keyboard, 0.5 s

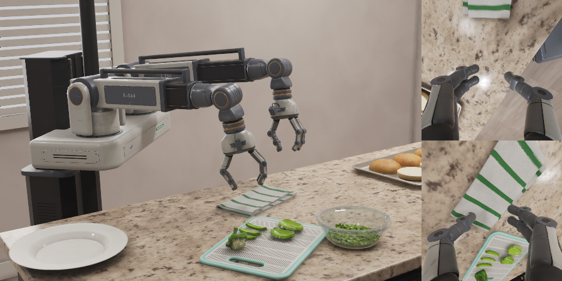R 84 516 1618, 20 98 -1, 98 -20 3, 55, tips 0 -37 145, 12 35 146, -12 36 146. L 226 480 1860, 8 98 -18, -79 18 58, 44, tips 0 31 145, 12 -30 146, -12 -30 147. Camera 1503, -1 24 97, 100 3 0

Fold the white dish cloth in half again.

R> d34 f7 w16 k3 q33 j7 L> d61 r24 w99 i6 q1 j3
